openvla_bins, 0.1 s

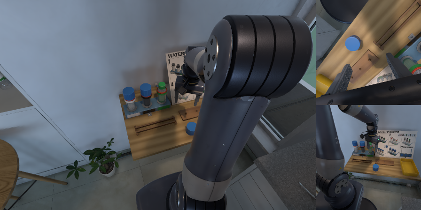R 126 -17 689, -1 64 77, -97 -19 15, 75. Base. Head -17 50. Camera 719, 0 -65 -76

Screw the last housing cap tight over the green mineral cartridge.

136 134 128 128 118 117 173 128 128 128 128 128
